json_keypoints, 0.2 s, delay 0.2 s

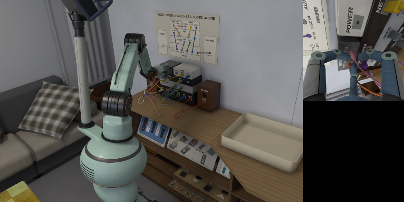R 676 307 238, 94 14 -31, -34 33 -88, 25, tips 0 -21 131, 18 11 130, -17 11 131. Base. Camera -662 -915 923, 61 65 -45, 70 -71 -7
{"arm": {"points": [563.0, 289.8, 276.0, 683.4, 299.5, 258.3, 667.8, 314.5, 218.5], "thumb": [0.0, -20.7, 131.0], "index": [18.0, 10.6, 130.3], "middle": [-17.4, 10.7, 130.7]}, "base": [0.0, 0.0, 0.000]}

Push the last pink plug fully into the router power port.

{"arm": {"points": [514.8, 285.3, 299.6, 633.9, 293.1, 274.9, 617.6, 307.9, 238.0], "thumb": [0.0, -20.0, 131.8], "index": [17.0, 9.8, 131.7], "middle": [-16.4, 9.7, 132.7]}}
